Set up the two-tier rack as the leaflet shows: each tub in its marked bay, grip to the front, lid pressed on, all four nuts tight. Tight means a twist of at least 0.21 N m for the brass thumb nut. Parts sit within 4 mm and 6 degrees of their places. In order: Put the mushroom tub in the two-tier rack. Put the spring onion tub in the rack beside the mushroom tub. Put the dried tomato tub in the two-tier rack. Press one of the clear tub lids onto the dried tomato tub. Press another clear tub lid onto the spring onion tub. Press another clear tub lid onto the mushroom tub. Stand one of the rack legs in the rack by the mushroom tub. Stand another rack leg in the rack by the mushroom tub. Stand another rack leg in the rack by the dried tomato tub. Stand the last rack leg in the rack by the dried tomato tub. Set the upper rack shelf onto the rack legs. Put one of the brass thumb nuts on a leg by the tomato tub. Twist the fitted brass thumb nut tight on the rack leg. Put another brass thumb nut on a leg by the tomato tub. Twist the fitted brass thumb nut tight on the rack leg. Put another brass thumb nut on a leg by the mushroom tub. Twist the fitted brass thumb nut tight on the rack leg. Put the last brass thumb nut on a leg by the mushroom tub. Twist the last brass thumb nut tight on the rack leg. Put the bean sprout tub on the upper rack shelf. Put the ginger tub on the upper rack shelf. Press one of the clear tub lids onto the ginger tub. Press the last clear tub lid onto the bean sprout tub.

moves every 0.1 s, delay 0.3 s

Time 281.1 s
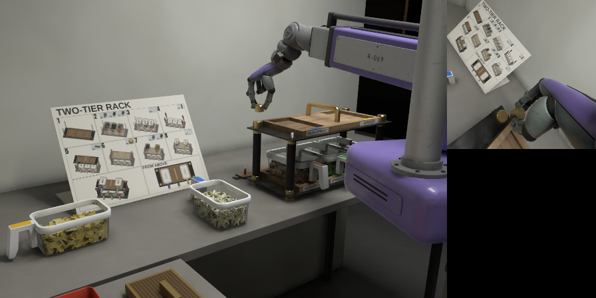C516 R528555573500600501414500552021t514529622i524564623m506565623r492528564l483531556e565508540

R500499494
hold
hold
hold
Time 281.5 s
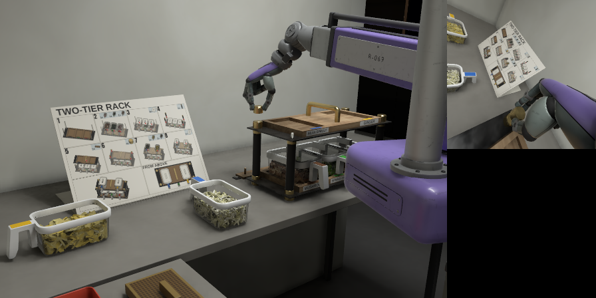C516 R527555569500600500405500533021t514529622i524564623m506565623r492528564l483531556e565508541

B496498500
R501498499 B486494500
B472488500
B460483500
B453480500
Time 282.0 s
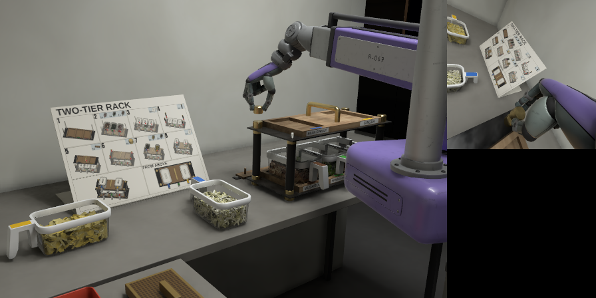C516 R527556568500600499406500533021t514529622i524564623m506565623r492528564l483531556e567508538

B451479500
B455481500
B464485500
B476490500
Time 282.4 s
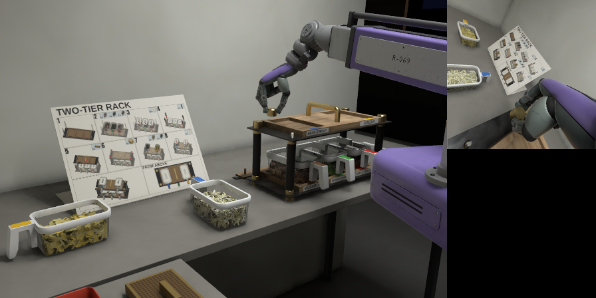C516 R539555551500600500406500533021t514529622i524564623m506565623r492528564l483531556e580508521

hold
hold
hold
hold
